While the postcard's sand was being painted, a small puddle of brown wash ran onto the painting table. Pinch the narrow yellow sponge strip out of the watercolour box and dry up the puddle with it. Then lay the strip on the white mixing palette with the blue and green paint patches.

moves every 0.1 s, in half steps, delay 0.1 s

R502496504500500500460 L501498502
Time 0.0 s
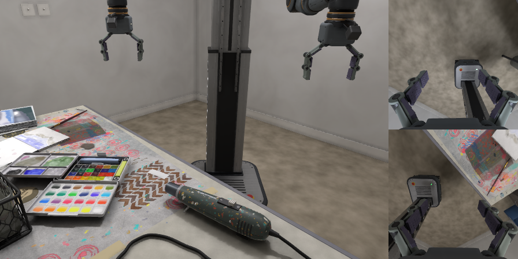C524 R438544495500600500400500503106e414445561 L591546436500600500400500503106e594495517

R502498495498502501460
R504500479494506501460
R508506453490512502500
R513512429484518503460
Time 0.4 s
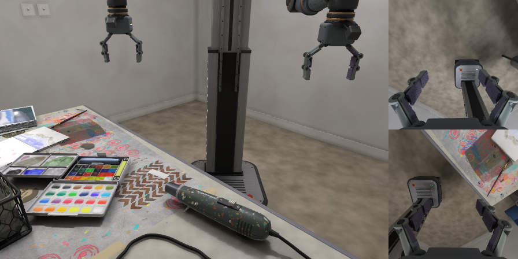C524 R438545493500600499400500505094e415449562 L591546436500600500400500503106e593495517

R517520405480522504460
R522522390477526503460
R525524382476528506471
R526522380476528506500
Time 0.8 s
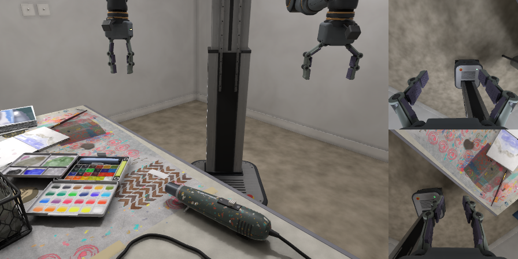C524 R440548477498599488402500518037e429476565 L591546436500600500400500503106e593495517

R526522380475528509500
R522520381475528509500
R522522381474528511500
R522522381474528511500
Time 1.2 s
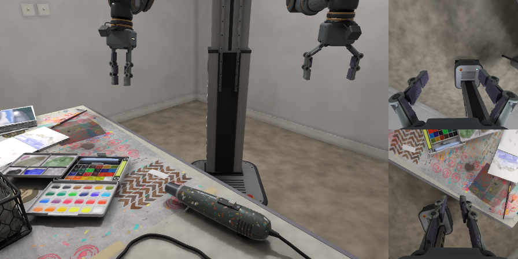C524 R444552457492597477406500533030e448492554 L591546436500600500400500503106e593495517

R524524380475528513500
R523522378475528513500
R523522378476530515500
R521522379478530514500
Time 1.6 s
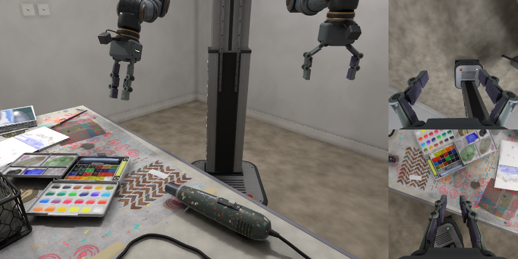C524 R447557437482592467412500548030e464498539 L591546436500600500400500503106e593495517

R522522386478528514500
R520520391480526513500
R517516405481522512500
R515510426485516511500
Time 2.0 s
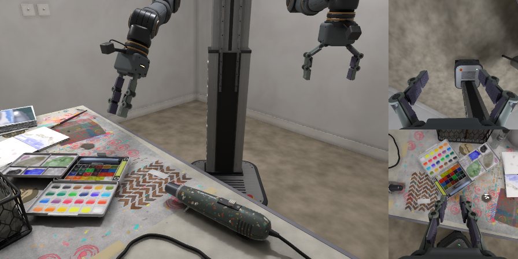C524 R450561417469587461421500562030e475494521 L591546436500600500400500503106e593495517

R511504451491510508500
L502498504
R499498494496502502500
R499496503
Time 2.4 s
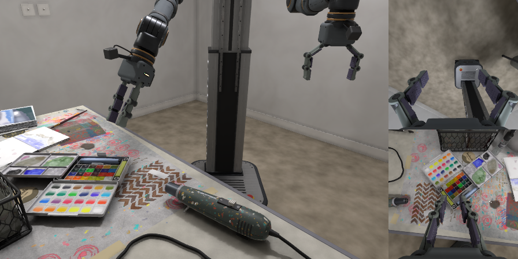C524 R452563409463583459425499566030e480487509 L591546436500600500400500503106e593495518

R500498504
hold
hold
hold
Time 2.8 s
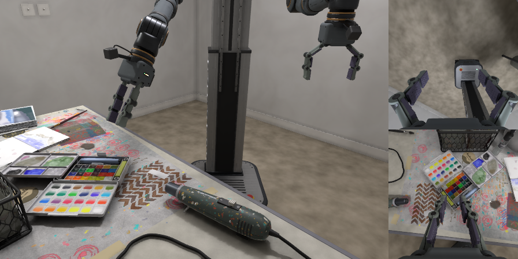C524 R452563409463583458425500567030e480487509 L591546436500600500400500503106e594495518

R500494504
hold
R501494506
hold
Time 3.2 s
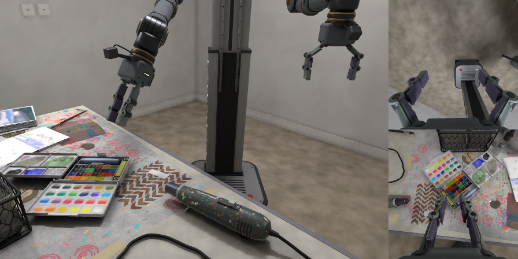C524 R452563409463583458425500567030e480487510 L591546436500600500400500503106e594495518

hold
hold
hold
hold
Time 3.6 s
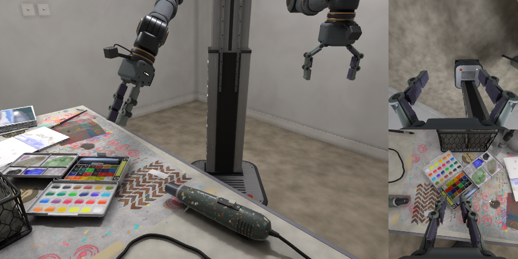C524 R452562409463583458425500567030e480488510 L591546436500600500400500503106e594495518

L501502502
Re500504496 L501504502e500504496
R501496502 L501508502e500510496
L501510502e500514496
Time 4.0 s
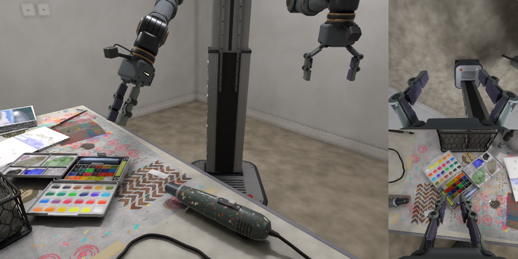C524 R452562409463583458425500567030e480488510 L591547436500600500400500503106e594495517

Re500518500 L501514502e500516496
Re501520502 L499518503e500516496
R499496503e499524503 L499520503e500520496
Re499528503 L499522503e500524496
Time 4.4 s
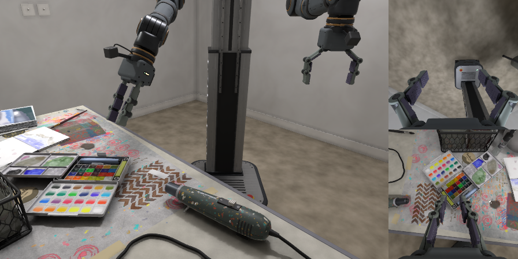C524 R452562409463583458425500566030e480492511 L591550436500600500400500503106e594498517

Re499530503 L501526502e500526496
Re499534503 L501528502e500528496
Re499536503 L501532502e500532496
Re499538503 L501534502e500534496
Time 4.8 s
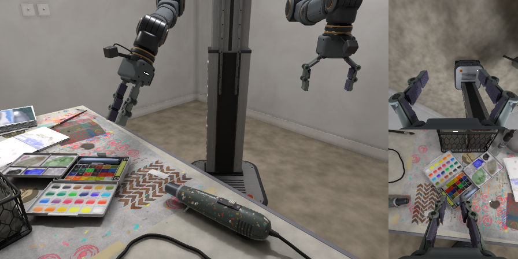C524 R452562409463583458425500566030e480497513 L591555436500600500400500503106e593502517

Re501540502 L501536502e500538496
Re500542500 L501540502e500540496
Re500544500 L501542502e501542497
Re499546498 L501544502e501544497
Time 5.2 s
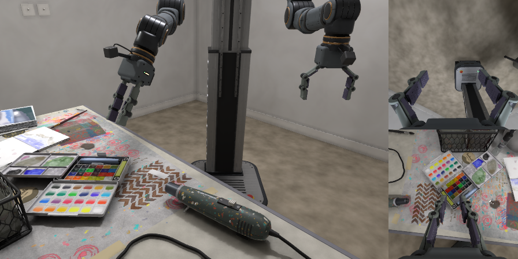C524 R452562409463583458425500566030e479504514 L591561436500600500400500503106e593509517

Re499546498 L501546502e501546497
Re498548496 L499548503e501548497
R501496502e500548496 L499550503e501550497
Re499550494 L499550503e501552497
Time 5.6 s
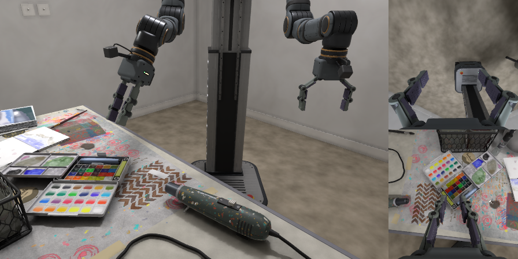C524 R452562409463583458425500566030e479513515 L591569436500600500400500503106e594517517

Re499550492 L501552502e501552497
Re499550492 L501554502e501554497
Re498548490 L501556502e501554497
Re500548489 L501556502e501554497
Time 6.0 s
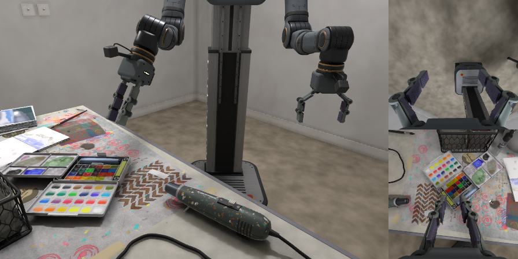C524 R452562409463583458425500566030e479522514 L591579436500600500400500503106e593526517

Re499546487 L501558502e501554497
Re499546487 L501558502e501554497
Re498544486 L501560502e501554497
Re500544485 L501558502e501554497
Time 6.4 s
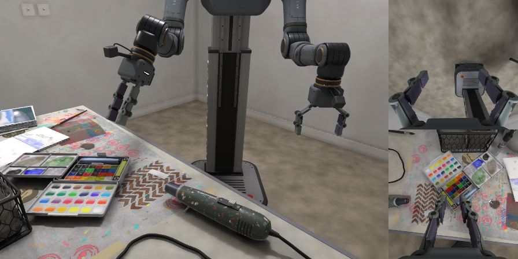C524 R452562409463583458425500566030e478530513 L591589436500600500400500503106e593535517

Re500544485 L501556502e501554497
Re499544483 L499554503e501554497
Re499542483 L499556503e499554498
Re498540481 L499554503e499554498
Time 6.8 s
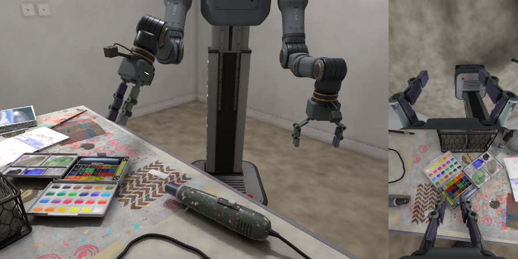C524 R452562409463583458425500566030e478538511 L591599436500600500400500503106e594544517

Re498540481 L501552502e501552497
Re500538480 L501552502e501552497
Re500538480 L501552502e501552497
Re500538480 L501552502e501552497
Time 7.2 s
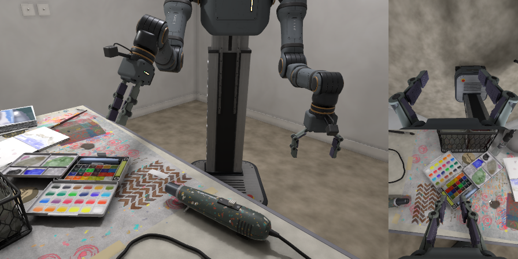C524 R452562409463583458425500566030e477545509 L591608436500600500400500503106e593553517

Re499536478 L501550502e501552497
Re499536478 L501552502e501552497
Re499534478 L501552502e501552497
R499498503e499534478 L501552502e501552497
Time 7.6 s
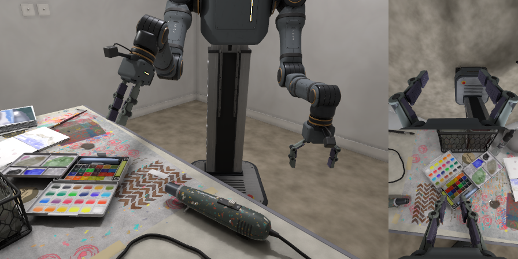C524 R452562409463583458425500566030e477552506 L591617436500600500400500503106e594563517

Re501532478 L501550502e501552497
Re501532478 L501548502e500552496
Re501530478 L499548503e500552496
R501498502e501530478 L501546502e498552496
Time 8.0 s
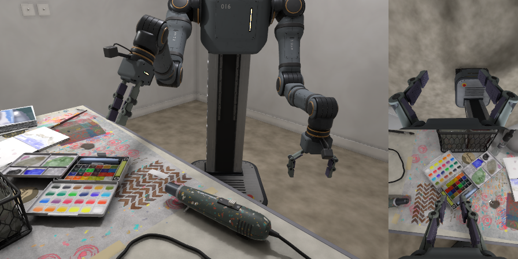C524 R452562409463583458425500567030e477557502 L591626436500600500400500503106e594572517

Re501528478 L498544501e500552496
Re501528478 L501542502e500552496
Re502524480 L500540500e500546496
Re503520481 L501538502e501542497
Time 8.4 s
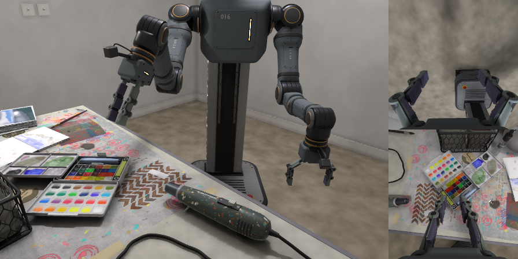C524 R452562409463583458425500567030e476563499 L591633436500600500400500503106e593581517

Re502518484 L501536502e501536497
R501500502e503516486 L501532502e501532497
Re503514486 L501530502e501530497
Re501512488 L500526500e500526496
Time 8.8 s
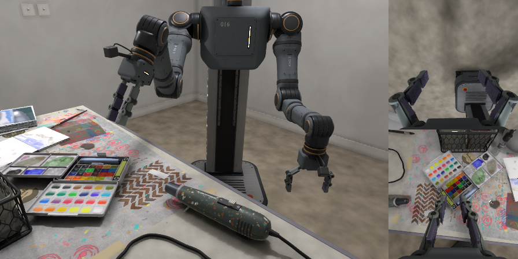C524 R452562409463583458425500567030e476566496 L591639436500600500400500503106e594587517

Re501510488 L500524500e498524496
Re502508490 L500522500e499520498
Re500508491 L499518503e499518498
L499516503e499516498
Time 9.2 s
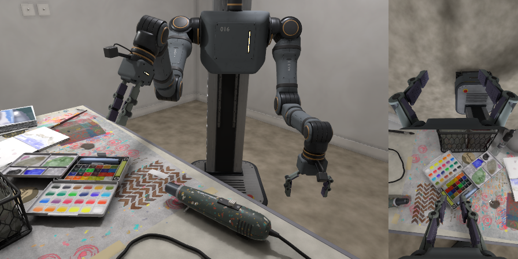C524 R452562409463583458425500567030e476568494 L591644436500600500400500503106e594592517

L499512503e499512498
L501510502e501508497
Le501506497
hold
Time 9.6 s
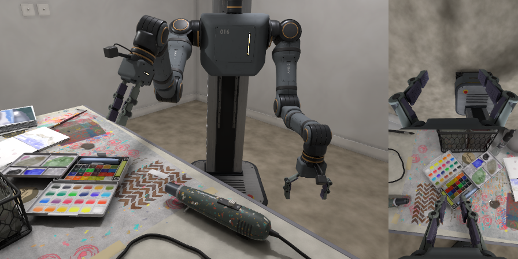C524 R452562409463583458425500567030e476569493 L591646436500600500400500503106e593594517

hold
hold
R500504500498506501500
R499510498497514499500
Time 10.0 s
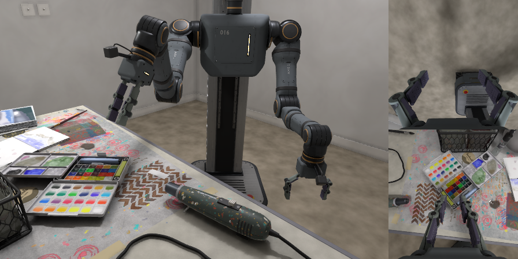C524 R452562409463583458425500567030e477569493 L591646436500600500400500503106e593595517

R500520496497524499500
R500526491499532498500
R501530488499538498500
R501532488500542500500
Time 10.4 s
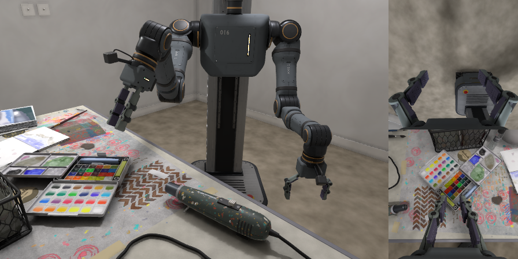C524 R452566408458583463435501576030e479569493 L591646436500600500400500503106e594595517

R501532488498544501500
R500532489498546501500
R501532488498546501500
R501532488500546500500
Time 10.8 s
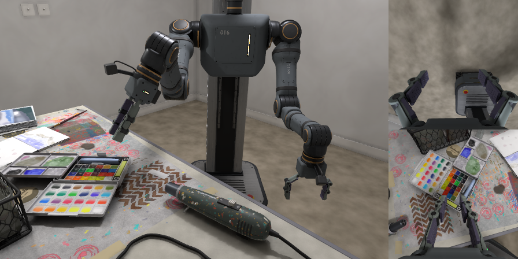C524 R452572405450583475457502590030e483566490 L591646436500600500400500503106e593595517

R501534488500544500500
R501534488500544500500
R501534488498542501500
R501530488498540501500
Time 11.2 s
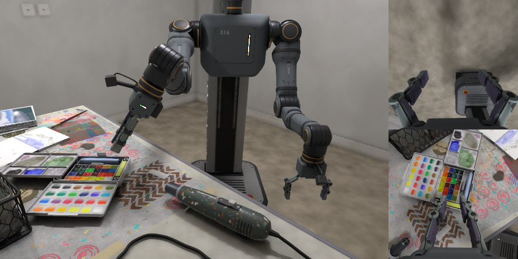C524 R452578403445583489483501598030e485559487 L591646436500600500400500503106e593595517

R500524491498532501500
R502516495497524499500
R502508499499514498500
hold
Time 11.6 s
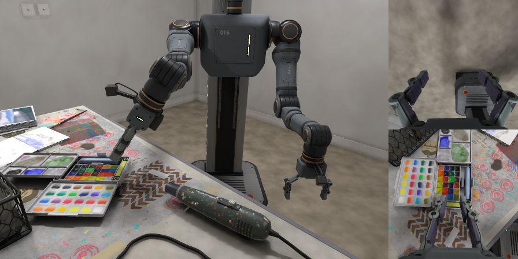C524 R452582401443582500501501600030e486547483 L591646436500600500400500503106e593595517

hold
hold
hold
hold
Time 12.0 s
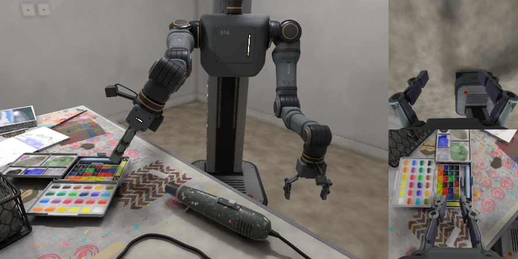C524 R452582401444583501503501600030e486544482 L591646436500600500400500503106e593595517

hold
R499500507
hold
hold
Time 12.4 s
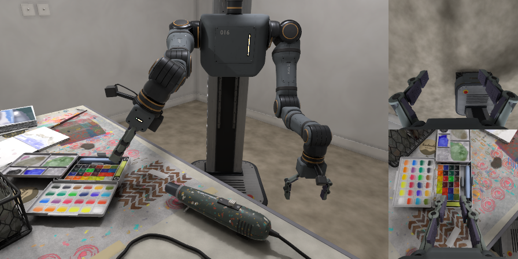C524 R452583401444583500503501600030e485544482 L591646436500600500400500503106e593595517

hold
hold
hold
hold
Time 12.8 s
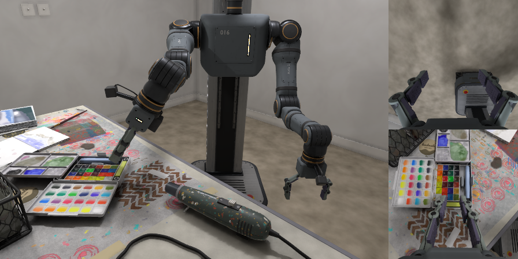C524 R452583401444583500503501600030e485545482 L591646436500600500400500503106e594595517

hold
hold
hold
R498512505
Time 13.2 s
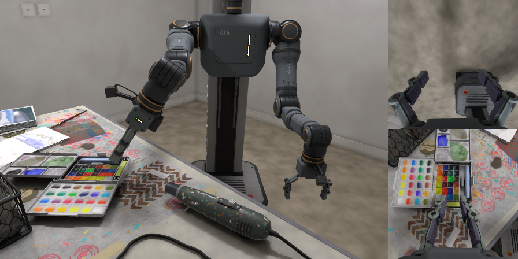C524 R452583401444583500503501600030e485545482 L591646436500600500400500503106e594595517

R496524506
R496534506
R496534506
R498528505
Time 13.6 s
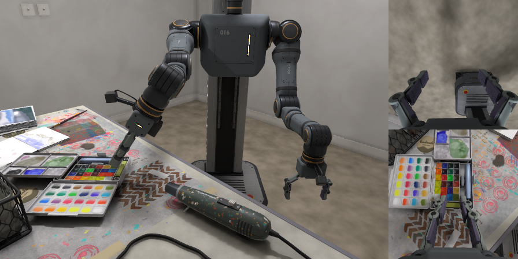C524 R452587401444583501503501600030e485547482 L591646436500600500400500503106e593595517

R500522504
R504514505
R506508504
R509506505
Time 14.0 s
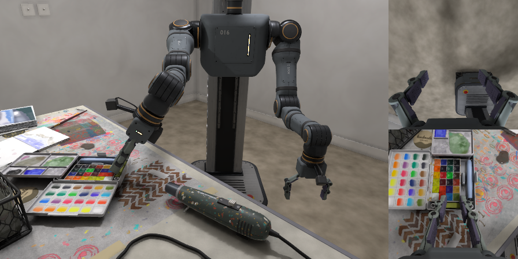C524 R452591401444583500503501600030e485548483 L591646436500600500400500503106e593595517

R509504505
hold
R504502505
hold
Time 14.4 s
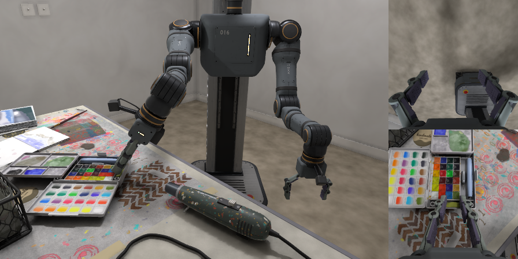C524 R453591401444583500503502600030e486548483 L591646436500600500400500503106e593595517

hold
hold
R502502504
R502504504500500500490
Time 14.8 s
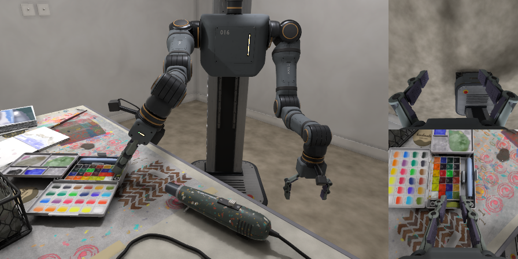C524 R453591401444583500503502600030e486548483 L591646436500600500400500503106e593595517

R502504505500500500490
R502504505500500500490
R502504504499500498490
R501504502499500498490
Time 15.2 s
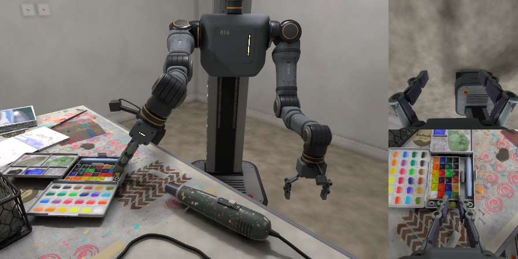C524 R453591402443582501503502600021e486549483 L591646436500600500400500503106e594595517

R499504503501500497490
R499502503502498499492
R499502503500498500494
hold
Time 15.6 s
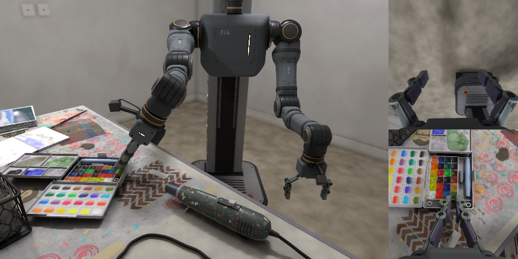C524 R453591402444583501503501600006e486547483 L591646436500600500400500503106e594595517

hold
R500502504499500498495
hold
hold
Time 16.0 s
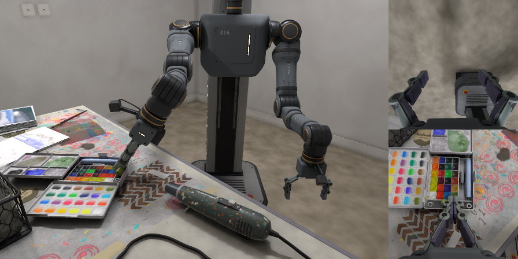C524 R453592401444583500503502600000e486549483 L591646436500600500400500503106e594595517

hold
hold
hold
R500500504
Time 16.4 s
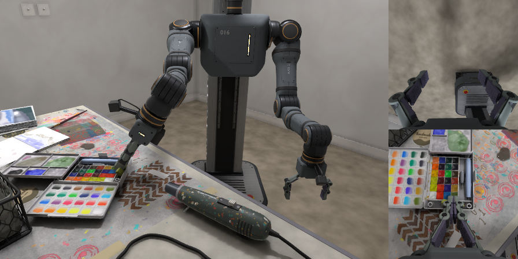C524 R453592401444583500503502600000e486549483 L591646436500600500400500503106e593595517

R500492504
R500482504
R500470504
R500460504
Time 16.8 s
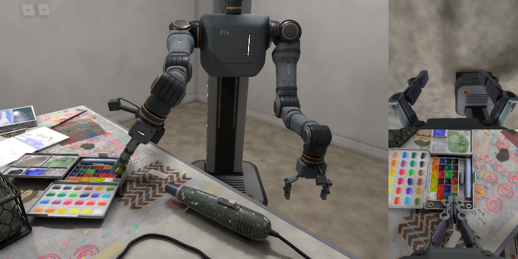C524 R453590401444583500503501600000e486549483 L591646436500600500400500503106e593595517

R500454504
R501452506
R500500504
hold
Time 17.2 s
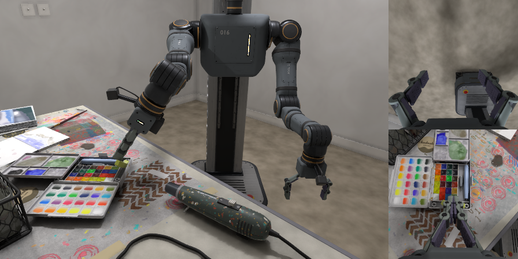C524 R453583402444583500503502600000e486547482 L591646436500600500400500503106e593595517

hold
hold
hold
hold
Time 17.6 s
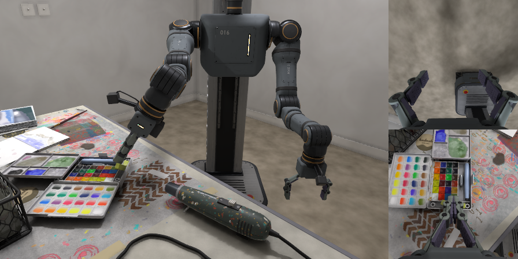C524 R453587401444583500503501600000e486548483 L591646436500600500400500503106e593595517

hold
hold
hold
hold
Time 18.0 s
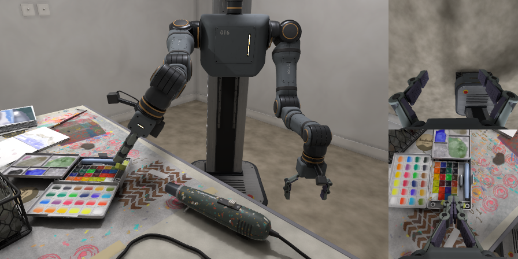C524 R453587402444583500503501600000e486548483 L591646436500600500400500503106e593595517

hold
hold
hold
hold
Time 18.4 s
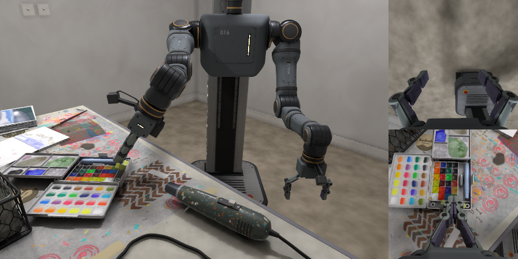C524 R453587402444583500503502600000e486548483 L591646436500600500400500503106e593595517

hold
hold
hold
hold
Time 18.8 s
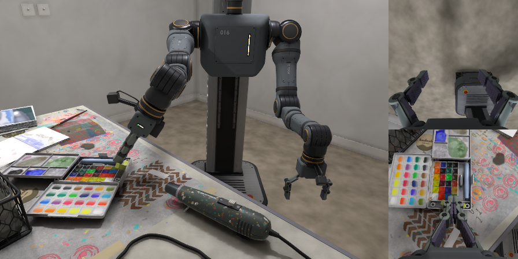C524 R453587402444583500503502600000e486548483 L591646436500600500400500503106e593595517

hold
hold
hold
hold
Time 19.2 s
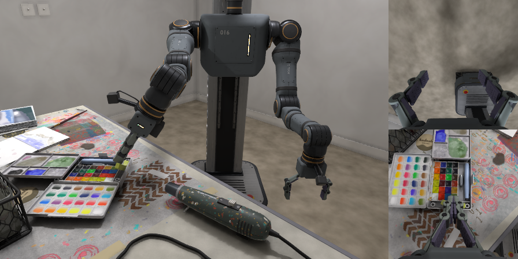C524 R453587402444583500503502600000e486548483 L591646436500600500400500503106e593595517

hold
hold
hold
hold
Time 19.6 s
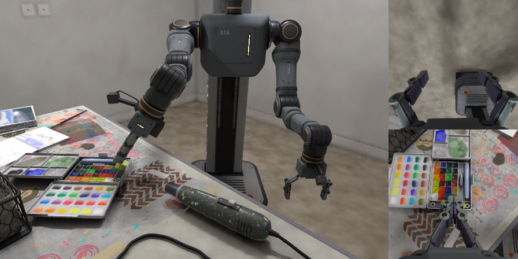C524 R453587402444583500503502600000e486548483 L591646436500600500400500503106e593595517

hold
hold
hold
hold
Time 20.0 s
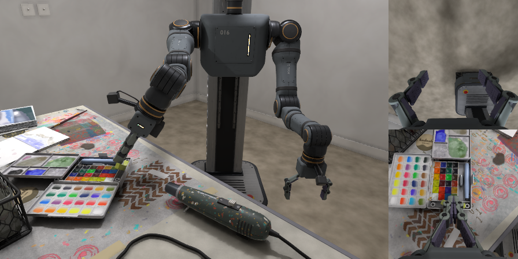C524 R453587402444583500503502600000e486548483 L591646436500600500400500503106e593595517

hold
hold
hold
hold
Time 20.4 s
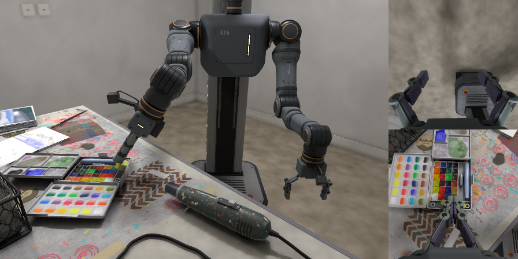C524 R453587402444583500503502600000e486548483 L591646436500600500400500503106e593595517

hold
hold
hold
hold
